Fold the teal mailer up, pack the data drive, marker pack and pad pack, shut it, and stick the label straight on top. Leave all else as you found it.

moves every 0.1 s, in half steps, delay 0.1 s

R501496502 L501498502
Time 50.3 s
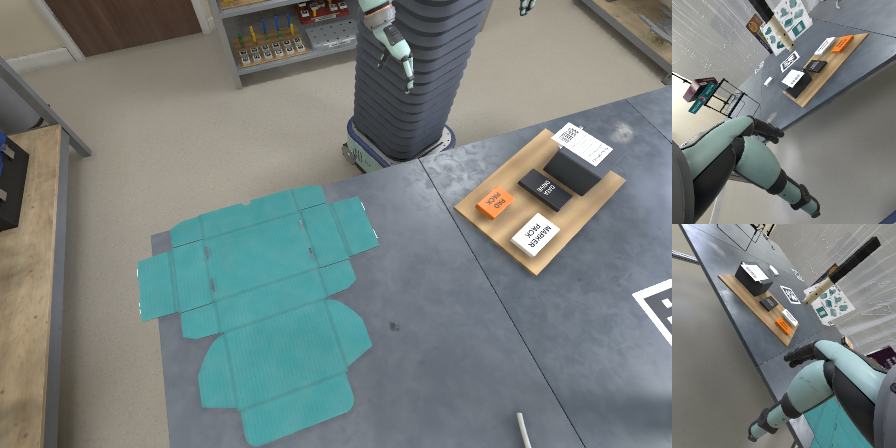C561 R532637424500600500562500422081t513490603i518589604m503589605e465545462 L610631486500600500438500578081t513510603i518411604m503410605e653616543

B500499500
B500495499
B500489497
B500484496
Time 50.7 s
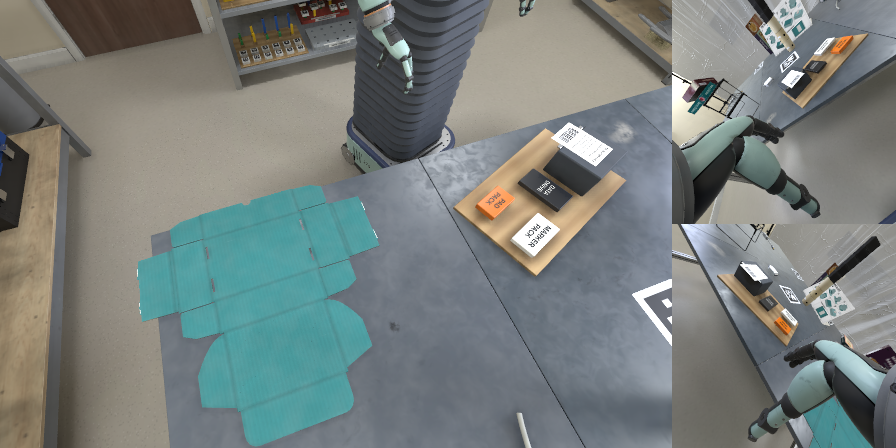C561 R531637423500600500562501421081t513490603i518589604m503589605e465545461 L609631485500600500438500579081t513510603i518411604m503410605e653616542

R496500499 B500479495
B500474494
B500469493
B500464492
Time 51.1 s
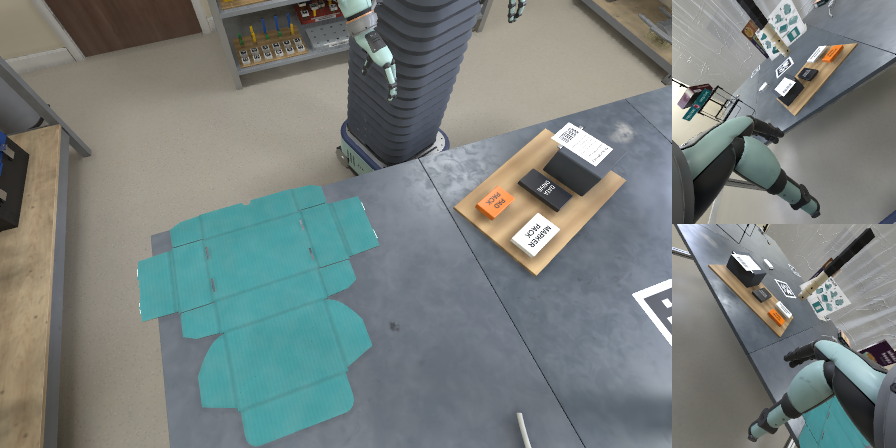C561 R520637417500600500560501420081t513490603i518589604m503589605e456545457 L600631478500600500439500580081t513510603i518411604m503410605e645616535

B500460490
B500456489
B501452489
B501448488
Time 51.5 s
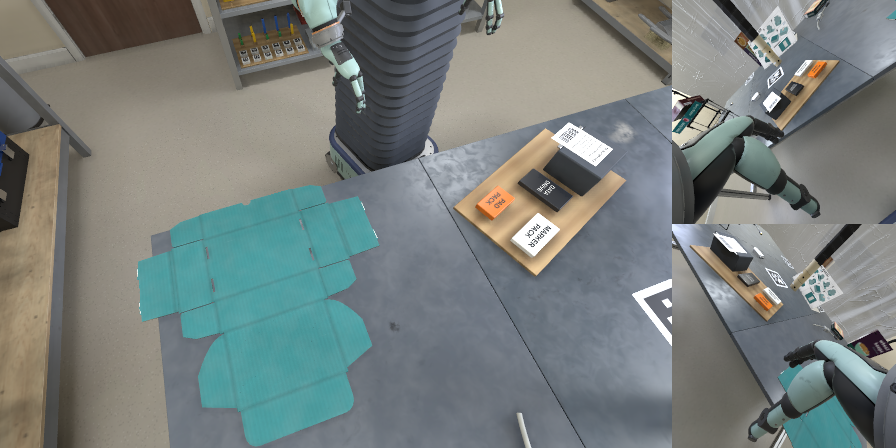C561 R502637408500600500558501418081t513490603i518589604m503589605e440545450 L583631466500600500442500581081t513510603i518411604m503410605e631616522

B500444487
B499441486
B500439485
B500436485
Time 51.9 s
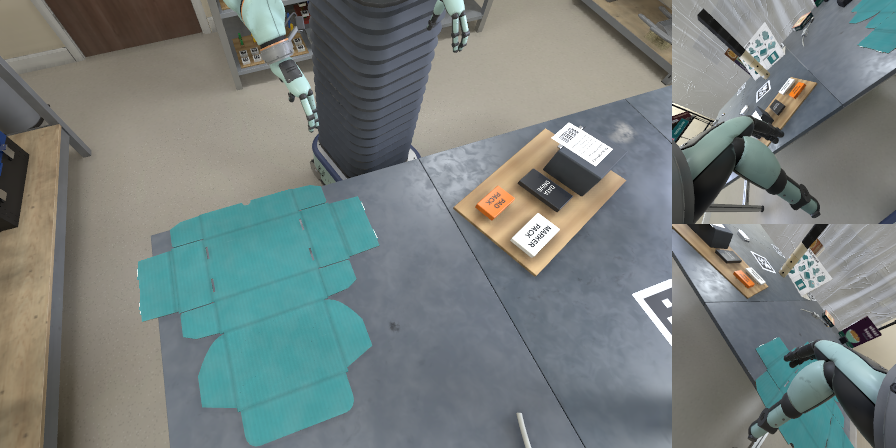C561 R476637395500600501554501416081t513490603i518589604m503589605e416545440 L560631450500600500445500584081t513510603i518411604m503410605e610616505

B500434485
B500432484
B500431483
B500431483
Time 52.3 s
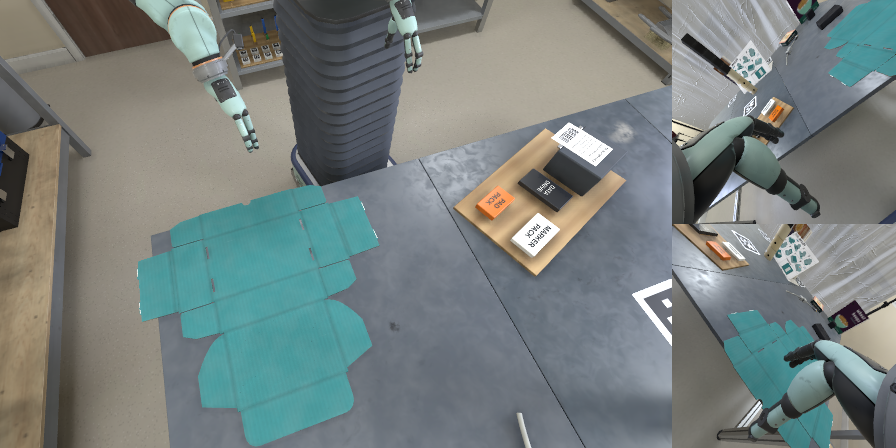C561 R445637382500600501550501414081t513490603i518589604m503589605e388545430 L531631432500600500450500586081t513510603i518411604m503410605e585616485

B500430484
B499429484
B499431483
B500431483
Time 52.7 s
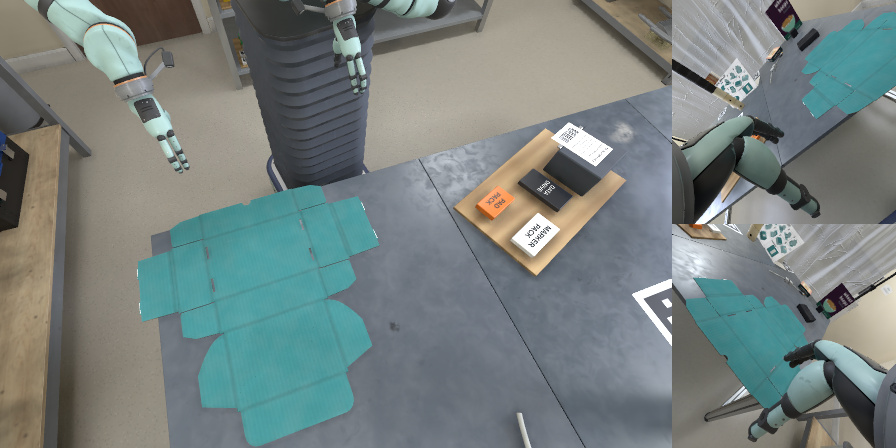C561 R412637369500600501546501411081t513490603i518589604m503589605e358545421 L500631415500600500454500589081t513510603i518411604m503410605e557616465

B500432484
B500433485
B500435485
B500437485
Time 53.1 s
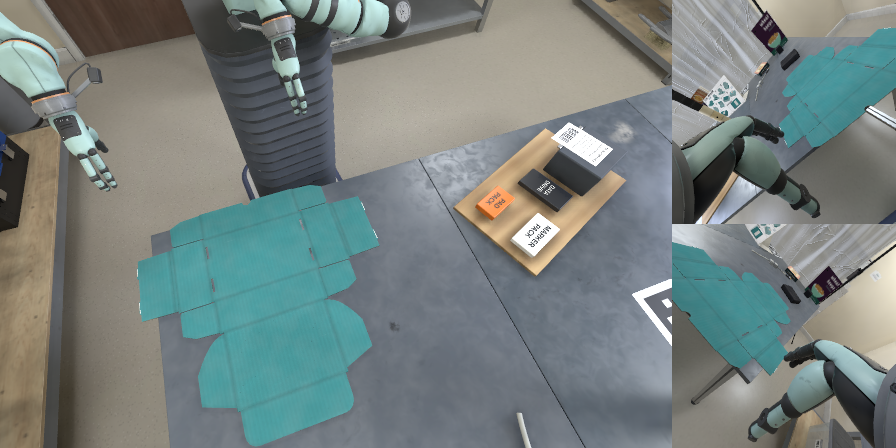C561 R379637359500600501541501409081t513490603i518589604m503589605e327545413 L470631401500600500459500591081t513510603i518411604m503410605e529616448

B500440486
B500443487
B500447487
B500450488
